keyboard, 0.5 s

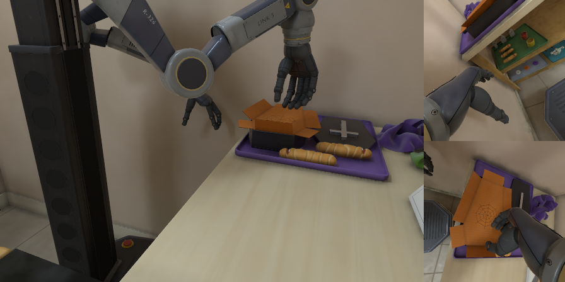R 180 181 722, -31 90 -32, 63 44 64, 38, tips 16 20 124, 21 73 125, 4 74 125, -12 73 122, -27 75 110. L -35 340 989, 0 100 0, -96 0 27, 96, tips 15 12 123, 21 -106 124, 4 -106 125, -13 -107 122, -28 -104 102. Base. Camera 1102, 1 38 93, 100 -2 0

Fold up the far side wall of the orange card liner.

R> d31 w17 i1 e18 x1
